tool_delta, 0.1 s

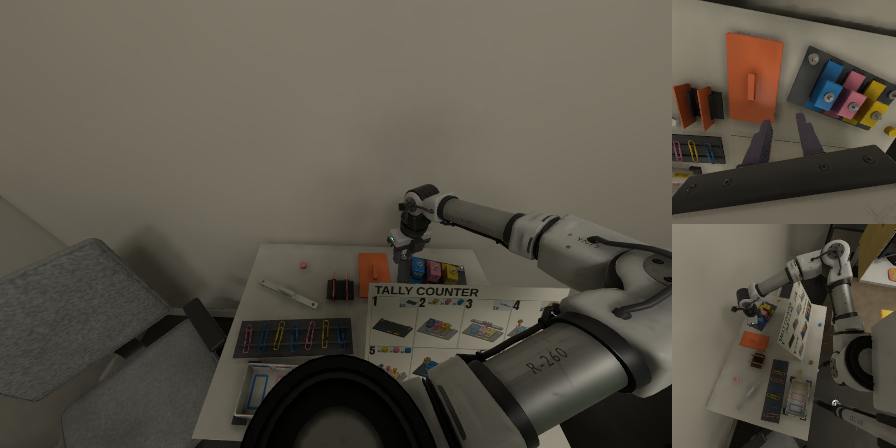R 204 559 414, 0 100 0, 94 0 33, 34. Base. Camera 693, 0 71 71, 100 0 0

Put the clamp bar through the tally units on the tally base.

R512454504500500486500 B500500500
